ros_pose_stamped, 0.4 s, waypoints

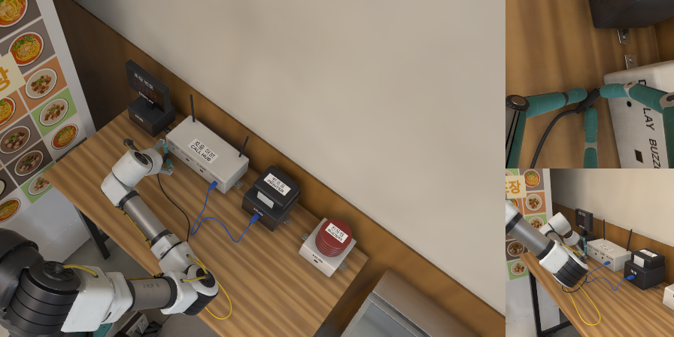R 599 -30 17, 61 14 -78, 58 -75 31, 19, tips 0 -11 202, 17 10 200, -14 10 201. Base. Camera -18 -569 1335, 48 18 -86, 49 -86 10
pose: {position: {x: 0.5985, y: -0.0298, z: 0.0172}, orientation: {x: 0.876, y: 0.349, z: 0.329, w: 0.048}}
gripper: {position: 0.0193}
thumb: {thumb_x: 0.0000, thumb_y: -0.0108, thumb_z: 0.2023}
index: {index_x: 0.0171, index_y: 0.0101, index_z: 0.1997}
middle: {middle_x: -0.0144, middle_y: 0.0098, middle_z: 0.2011}
base: {forward: 0.0000, left: 0.0000, turn_left: 0.000}

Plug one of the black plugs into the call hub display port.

pose: {position: {x: 0.5972, y: -0.0309, z: 0.0170}, orientation: {x: 0.836, y: 0.332, z: 0.433, w: 0.062}}
gripper: {position: 0.0199}
thumb: {thumb_x: 0.0000, thumb_y: -0.0068, thumb_z: 0.2023}
index: {index_x: 0.0162, index_y: 0.0094, index_z: 0.1991}
middle: {middle_x: -0.0194, middle_y: 0.0113, middle_z: 0.2023}
